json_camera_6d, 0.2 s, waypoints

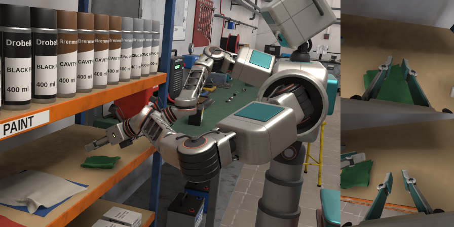R -165 101 1485, -86 50 15, 3 -23 97, 27. L -279 119 1359, -78 37 50, 48 -16 86, 26. Camera 1424, 9 -97 -23
{"right": {"position": [-0.165, 0.101, 1.485], "rotation": [-0.517, -0.837, -0.178, 0.034, -0.228, 0.973], "gripper": 0.027}, "left": {"position": [-0.279, 0.119, 1.359], "rotation": [-0.403, -0.914, 0.051, 0.475, -0.161, 0.865], "gripper": 0.026}}

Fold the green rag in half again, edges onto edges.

{"right": {"position": [-0.165, 0.101, 1.485], "rotation": [-0.517, -0.837, -0.178, 0.034, -0.228, 0.973], "gripper": 0.027}, "left": {"position": [-0.285, 0.126, 1.370], "rotation": [-0.361, -0.923, 0.131, 0.610, -0.127, 0.782], "gripper": 0.018}}
